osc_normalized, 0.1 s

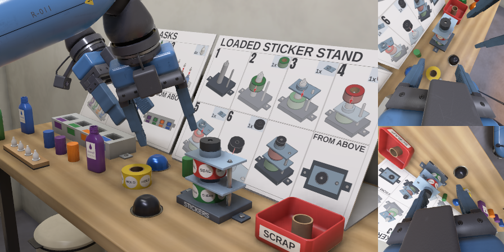R 516 -63 158, 33 11 -94, -92 26 -29, 70. L 496 78 152, 45 -49 -74, -73 -68 0, 74. Camera 332 -673 357, 33 90 -29, 94 -34 0

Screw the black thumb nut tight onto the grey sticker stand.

[-0.024, -0.006, 0.011, 0.005, -0.034, -0.001, -0.49, 0.000, 0.000, 0.000, 0.000, 0.000, 0.000, -0.58]
